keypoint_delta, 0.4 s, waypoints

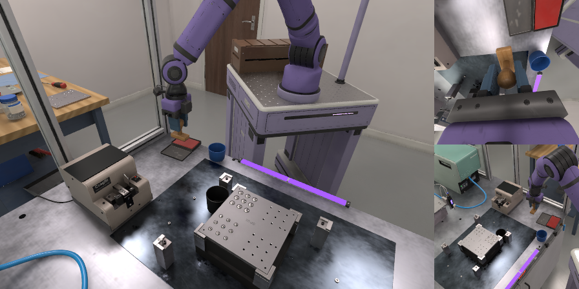R -127 403 718, 0 100 -1, 50 1 86, 30. Camera 573, 1 56 83, 100 -1 0

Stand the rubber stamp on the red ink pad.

R500534615505501508496500496
